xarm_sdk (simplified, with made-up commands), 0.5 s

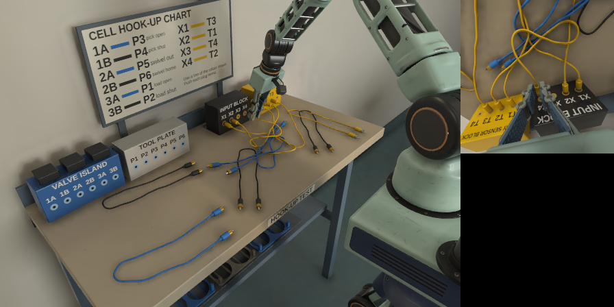R 656 -197 56, 34 1 -94, 0 100 1, 13. Base. Camera -90 613 620, 61 -56 -55, -69 -72 -4
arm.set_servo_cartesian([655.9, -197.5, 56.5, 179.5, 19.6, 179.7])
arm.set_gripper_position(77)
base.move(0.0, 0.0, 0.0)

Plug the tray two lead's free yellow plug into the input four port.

arm.set_servo_cartesian([668.8, -197.8, 56.7, 179.5, 19.7, 179.7])
arm.set_gripper_position(0)
base.move(0.1, 0.0, 0.0)
